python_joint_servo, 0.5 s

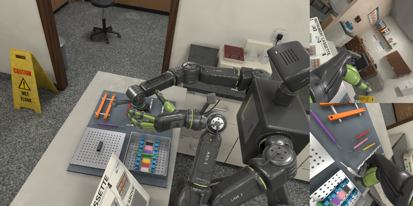R joints 88 4 -90 50 81 -108 116, 543 -56 960, -35 27 -90, 20 -91 -35, 0, tips 20 23 126, 19 42 116, 6 35 72, -9 33 68, -19 34 62. L joints 63 33 -24 134 13 -97 135, 510 185 1333, 83 -56 3, -56 -82 10, 96, tips 15 12 123, 21 -106 124, 4 -106 125, -13 -107 122, -28 -104 102. Torso joints 443. Base. Camera 445 712 1839, 5 -72 -69, -98 -15 9
right.servo_j([1.528, 0.062, -1.575, 0.876, 1.422, -1.893, 2.017])
right.gripper.move(0.000)
right.move_thumb(0.020, 0.023, 0.126)
right.move_index(0.019, 0.042, 0.116)
right.move_middle(0.006, 0.035, 0.072)
right.move_ring(-0.009, 0.033, 0.068)
right.move_little(-0.019, 0.034, 0.062)
left.servo_j([1.091, 0.579, -0.425, 2.343, 0.235, -1.701, 2.350])
left.gripper.move(0.096)
left.move_thumb(0.015, 0.012, 0.123)
left.move_index(0.021, -0.106, 0.124)
left.move_middle(0.004, -0.106, 0.125)
left.move_ring(-0.013, -0.107, 0.122)
left.move_little(-0.028, -0.104, 0.102)
torso.move(0.443)
base.move(0.000, 0.000, 0.000)

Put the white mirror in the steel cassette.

right.servo_j([1.575, -0.030, -1.672, 0.979, 1.319, -1.829, 1.722])
right.move_thumb(0.020, 0.027, 0.126)
right.move_index(0.020, 0.041, 0.116)
right.move_ring(-0.009, 0.034, 0.066)
